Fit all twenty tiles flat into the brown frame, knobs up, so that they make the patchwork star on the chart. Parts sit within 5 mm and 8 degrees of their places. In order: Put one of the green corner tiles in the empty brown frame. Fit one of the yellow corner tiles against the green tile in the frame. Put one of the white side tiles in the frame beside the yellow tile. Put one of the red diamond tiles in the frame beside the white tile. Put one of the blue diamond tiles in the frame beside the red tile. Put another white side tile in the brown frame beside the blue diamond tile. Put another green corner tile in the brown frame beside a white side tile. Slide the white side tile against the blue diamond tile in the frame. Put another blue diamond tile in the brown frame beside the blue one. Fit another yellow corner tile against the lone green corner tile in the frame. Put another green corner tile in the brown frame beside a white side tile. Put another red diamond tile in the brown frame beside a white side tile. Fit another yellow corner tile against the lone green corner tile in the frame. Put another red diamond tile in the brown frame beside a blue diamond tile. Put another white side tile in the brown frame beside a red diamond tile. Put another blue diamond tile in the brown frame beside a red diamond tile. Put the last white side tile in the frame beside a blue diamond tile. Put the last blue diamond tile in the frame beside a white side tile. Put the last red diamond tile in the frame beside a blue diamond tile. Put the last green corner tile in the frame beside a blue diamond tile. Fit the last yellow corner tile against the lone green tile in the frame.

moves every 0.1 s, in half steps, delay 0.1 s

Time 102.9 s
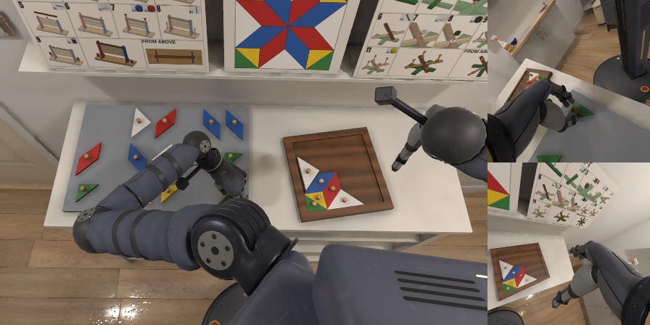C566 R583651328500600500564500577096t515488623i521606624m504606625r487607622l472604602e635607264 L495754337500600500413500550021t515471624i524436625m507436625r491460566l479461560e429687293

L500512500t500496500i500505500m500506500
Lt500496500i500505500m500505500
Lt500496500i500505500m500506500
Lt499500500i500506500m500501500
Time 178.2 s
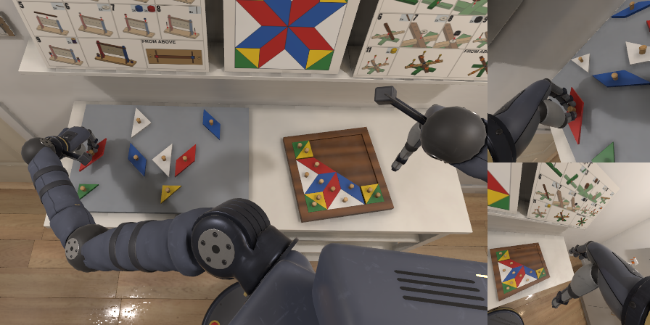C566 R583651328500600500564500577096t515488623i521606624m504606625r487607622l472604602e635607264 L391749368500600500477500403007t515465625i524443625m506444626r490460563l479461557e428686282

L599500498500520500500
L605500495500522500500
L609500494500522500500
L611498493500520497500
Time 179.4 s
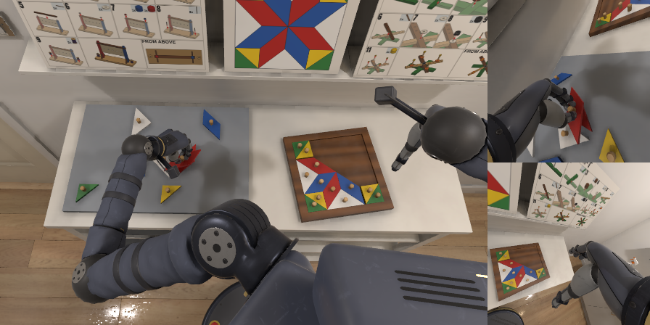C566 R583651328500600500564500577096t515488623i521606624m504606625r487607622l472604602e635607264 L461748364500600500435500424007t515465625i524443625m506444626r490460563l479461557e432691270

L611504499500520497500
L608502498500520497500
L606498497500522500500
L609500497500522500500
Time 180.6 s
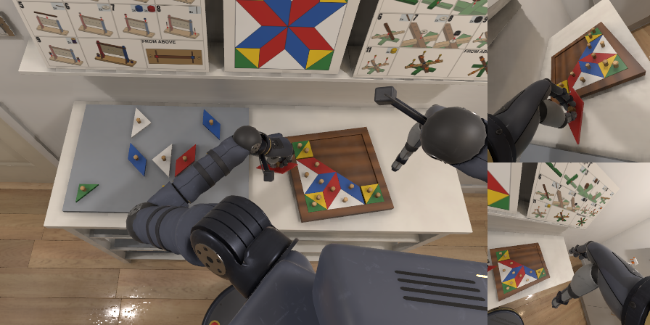C566 R583651328500600500564500577096t515488623i521606624m504606625r487607622l472604602e635607264 L534749361499600500407499463007t515465625i524443625m506444626r490460563l479461557e451707304

L607500494500520500500e582528548
L607500494500522500500e586524544
L607500494500522497500
L607498494500520497500
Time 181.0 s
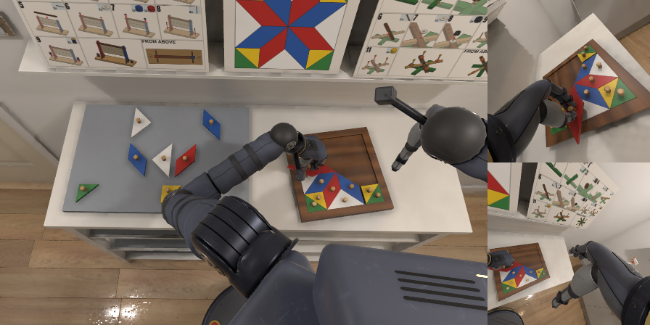C566 R583651328500600500564500577096t515488623i521606624m504606625r487607622l472604602e635607264 L558749360499600500402499479007t515465625i524443625m506444626r490460563l479461557e469713315

L605496495500520500500
L599496498500518500500
L589496499502516499500
L570500497502514499500
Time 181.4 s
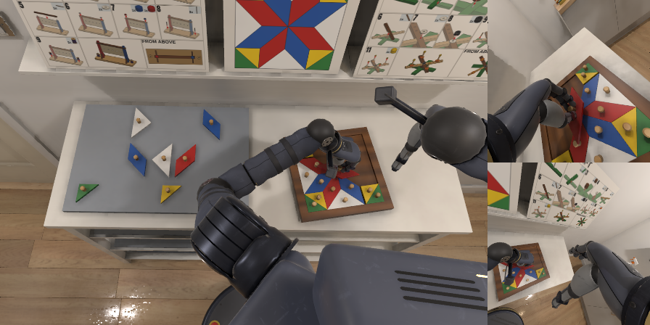C566 R583651328500600500564500577096t515488623i521606624m504606625r487607622l472604602e635607264 L579749359499600500400499492007t515465625i524443625m506444626r490460563l479461557e490714323

L550504496502510499500
L531508496500506497500
L519510497
L508516501
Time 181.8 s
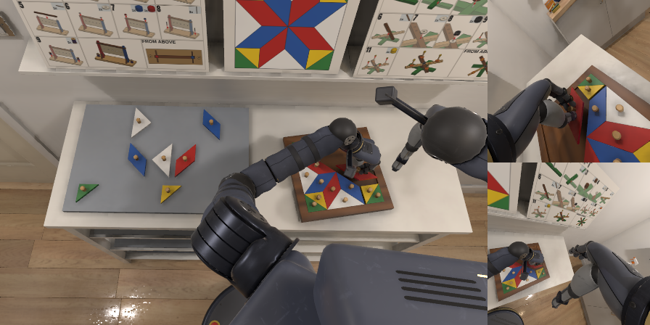C566 R584651328500600500564500577096t515488623i521606624m504606625r487607622l472604602e635607264 L594749358500600500400500502007t515465625i524443625m506444626r490460563l479461557e501713325

L503520500500500500500
L499518498
L500512497
L500508497
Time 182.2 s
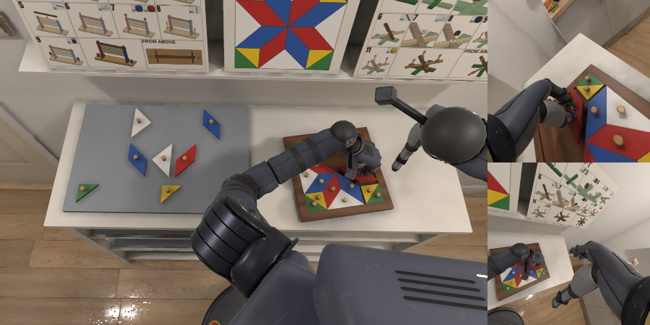C566 R584651328500600500564500577096t515488623i521606624m504606625r487607622l472604602e635607264 L595753358500600500400500502007t515465625i524443625m506444626r490460563l479461557e502714324

hold
hold
L500500500
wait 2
L500504500
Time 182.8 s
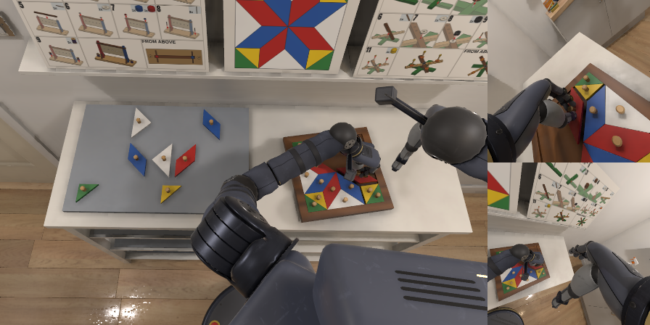C566 R584651328500600500564500577096t515488623i521606624m504606625r487607622l472604602e635607264 L595754358500600500400500502007t515465625i524443625m506444626r490460563l479461557e502714324

L500506500
L500510500500502500500
L500514500
L505510496
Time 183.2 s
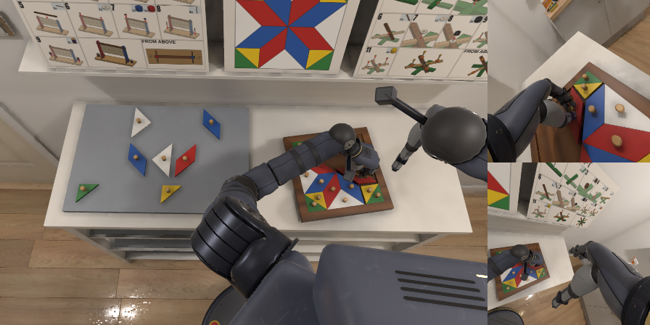C566 R584651328500600500564500577096t515488623i521606624m504606625r487607622l472604602e635607264 L595756358500600500400500503007t515465625i524443625m506444626r490460563l479461557e502714324

L508504491500498500500
L511502491
L509502492500498500500
hold
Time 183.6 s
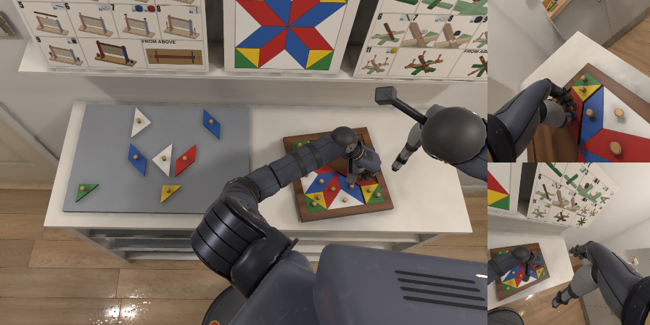C566 R583651328500600500564500577096t515488623i521606624m504606625r487607622l472604602e635607264 L597758357500600500400500502007t515465625i524443625m506444626r490460563l479461557e503715323

Lt500497499i500501500l500500499
Lt500499500i500501500m500501500l500500499
L499500498t500501500i500499500m500499500l500500501
Lt500502500i500497500m500497500l500500501
Lt500503500i500496500m500496500
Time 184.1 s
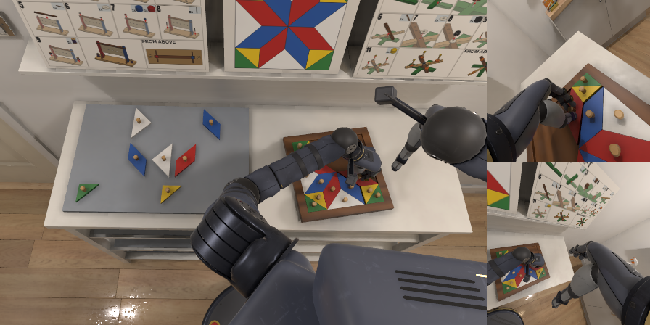C566 R583651328500600500564500577096t515488623i521606624m504606625r487607622l472604602e635607264 L597758356500600500400500502008t515467625i524443625m506444626r490460563l478461557e503715323

Lt500504500i500495500m500495500
Lt500505500i500494500m500493500r500500501l501500501
Lr500500502
Lt500502499r500500502l500500501
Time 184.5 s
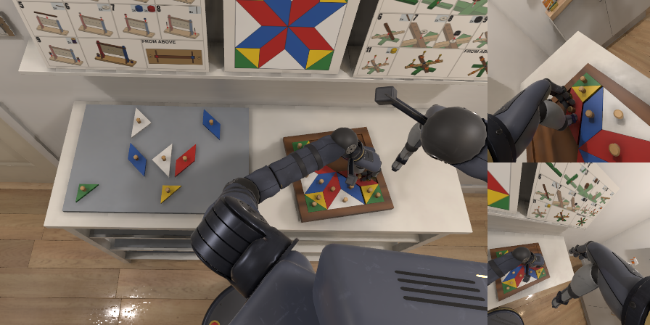C566 R583651328500600500564500577096t515488623i521606624m504606625r487607622l472604602e635607264 L597758356500600500400500502020t515471625i524437625m506437625r490460564l479461558e503715323

Lr500500502l500500501
L500500500t501500500
hold
L500494500t500499500
L500486500
L497478500
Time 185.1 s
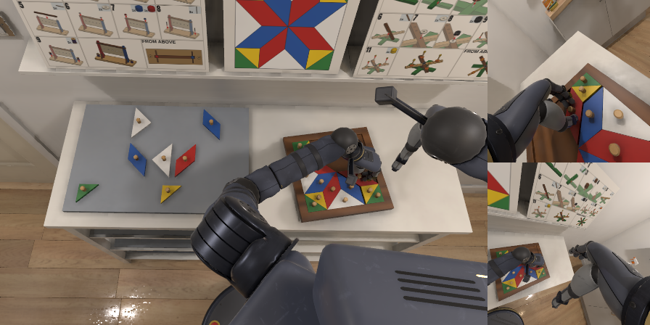C566 R583651328500600500564500577096t515488623i521606624m504606625r487607622l472604602e635607264 L597757356500600500400500502022t515472625i524435625m506435626r490460566l479461559e503715323

L492472499
L476472500
L456476504500498500500
L433478508e444500494
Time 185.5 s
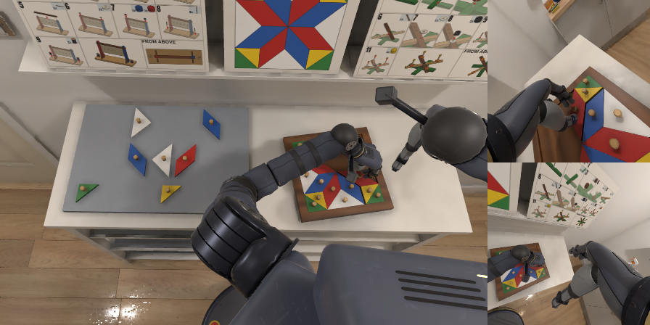C566 R584651328500600500564500577096t515488623i521606624m504606625r487607622l472604602e635607264 L594752356500600500400500502022t515471624i524435625m506435626r490460566l479461559e500714324

L413482510500496500500
L399490509
L392498507498496501500
L392502507498496501500
